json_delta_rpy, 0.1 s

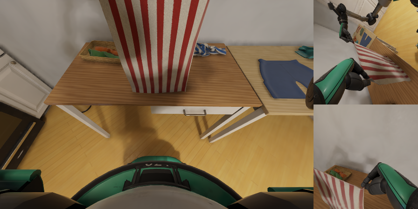R 489 -147 1298, 21 57 -79, 97 -1 25, 0, tips 7 46 122, 18 41 122, 6 45 63, -10 43 56, -22 42 51. L 489 136 1284, 39 1 -92, 3 100 2, 0, tips 14 -38 126, 17 -51 126, 7 -45 63, -10 -43 56, -22 -41 51. Base. Head 0 52. Camera 116 0 1307, 53 0 -85, 0 -100 0

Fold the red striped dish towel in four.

{"right": {"position": {"x": -9.5, "y": -0.1, "z": 0.9}}, "left": {"position": {"x": -9.3, "y": 0.4, "z": 1.6}}}
